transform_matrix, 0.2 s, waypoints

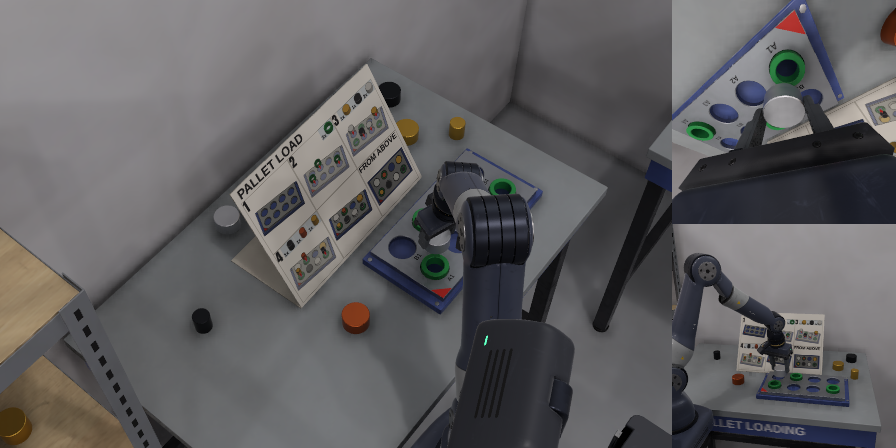R 386 -314 110, 20 -6 -98, 31 95 0, 55. Base. Camera -172 582 1616, 40 -43 -81, -77 -64 -4
matrix: -0.931 0.306 0.199 0.386 0.300 0.952 -0.062 -0.314 -0.208 0.002 -0.978 0.110; gripper: 0.055
base: 0.000 0.000 0.000

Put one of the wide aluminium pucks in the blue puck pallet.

matrix: -0.926 0.323 0.197 0.381 0.316 0.946 -0.065 -0.368 -0.208 0.002 -0.978 0.110; gripper: 0.040
